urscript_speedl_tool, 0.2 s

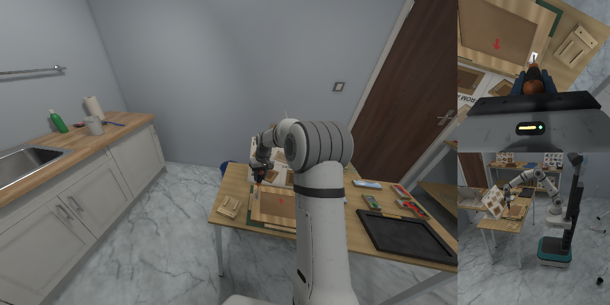R 160 547 588, 0 100 1, -97 0 -23, 33. Base. Camera 1531, 0 55 83, 100 0 0

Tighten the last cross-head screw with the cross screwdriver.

speedl(in_tool([-0.001, -0.001, 0.000, 0.01, 0.01, 1.00]), a=5)
rq_move(254)
set_base([0.000, 0.000, 0.00])
